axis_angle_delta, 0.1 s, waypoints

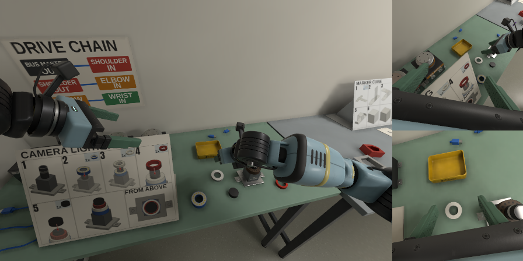R 544 -138 123, 58 10 -81, 17 -98 1, 78. L 457 168 335, 59 -51 -63, -73 -67 -14, 110. Base. Camera 163 -3 546, 80 -3 -60, -4 -100 0

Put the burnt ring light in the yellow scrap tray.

right position: -0.5 -6.1 3.1; rotation: 0.10 -0.32 -0.94 4.7
left position: 0.0 0.0 0.0; rotation: 0.39 0.71 0.58 0.1
base: 0.0 0.0 0.0
